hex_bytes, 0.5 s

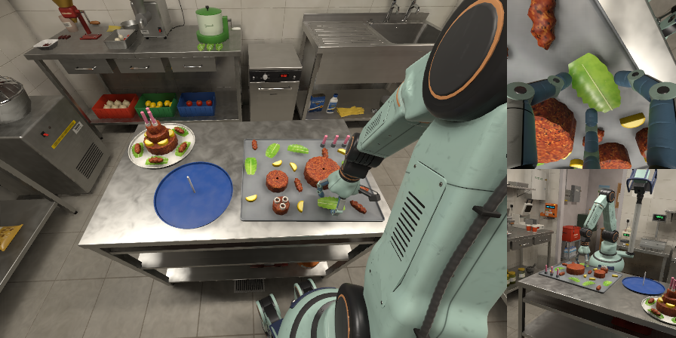R 274 602 339, 0 100 0, -93 0 -36, 60, tips 0 -36 147, 34 20 146, -33 19 147. Base. Head -20 52. Camera 1497, 0 78 62, 100 0 0

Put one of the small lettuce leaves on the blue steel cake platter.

4FABA55FF80B80F941AEC800800800800800800800800800800800800800800
